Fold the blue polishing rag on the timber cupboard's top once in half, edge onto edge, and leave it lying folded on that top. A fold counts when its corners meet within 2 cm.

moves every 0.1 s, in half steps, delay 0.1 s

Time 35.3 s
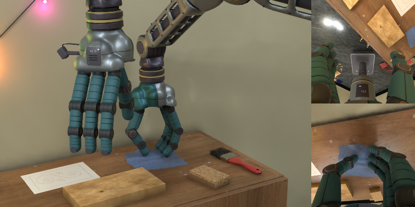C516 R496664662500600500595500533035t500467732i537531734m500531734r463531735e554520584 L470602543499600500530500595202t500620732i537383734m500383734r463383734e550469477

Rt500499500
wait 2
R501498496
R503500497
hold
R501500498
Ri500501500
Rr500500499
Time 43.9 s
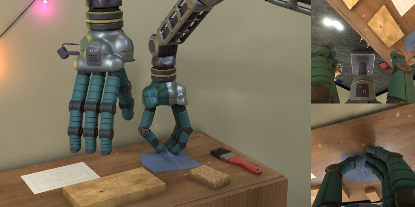C516 R506664667500600500596500526016t500478730i537522734m500522733r463521733e557516587 L470602543499600500530500595202t500620732i537383734m500383734r463383734e550469477

R501494498497498516500t500497502i500501501m500501501r500501501
R496494499498500514500
R490496496498500509500
R488498492i500499500
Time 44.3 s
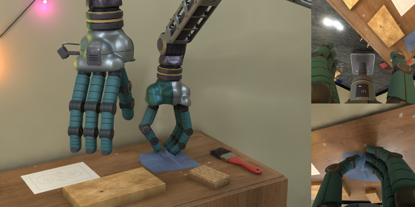C516 R505664667491600498596510527018t500475731i537523734m500522734r463521734e561511590 L470602543499600500530500595202t500620732i537383734m500383734r463383734e550469477

R487498494
R488498492
R488498492
R490498494
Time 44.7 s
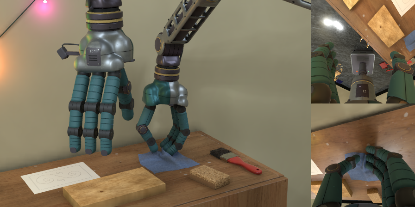C516 R502664666490599498596510527019t500475732i537522734m500522734r463522734e561512591 L470602543499600500530500595202t500620732i537383734m500383734r463383734e550469477

R494498495
R498498496
Rt500497500i500504500m500504500r500504500
R500498497m500504501r500505501
